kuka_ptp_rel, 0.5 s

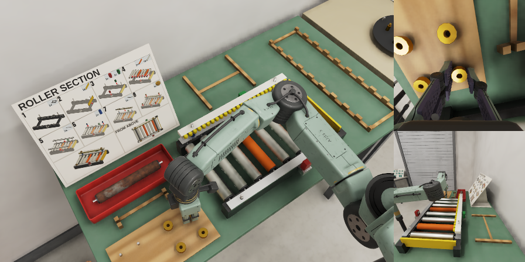R joints 8 97 -82 111 100 -95 28, 535 340 879, 1 0 -100, 97 -25 1, 26. Torso joints 616. Base. Camera 236 486 1815, 46 -29 -84, -55 -84 -2

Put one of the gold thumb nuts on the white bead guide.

PTP_REL {A1 -0.61, A2 4.44, A3 6.09, A4 -3.78, A5 6.09, A6 -5.13, A7 -7.33}
GRIP(16.0)
SET_torso({t1 1.7})
